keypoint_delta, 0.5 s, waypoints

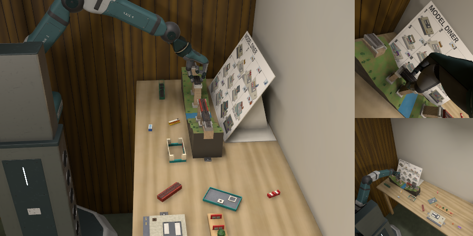R 84 740 1453, 0 100 -1, 98 0 19, 10, tips 15 29 124, 15 63 125, 6 44 63. Base. Camera 867, 0 54 84, 100 -1 0

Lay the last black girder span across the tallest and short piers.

R497480502488500497511501502t500488500i500513500m500499502 B500500500
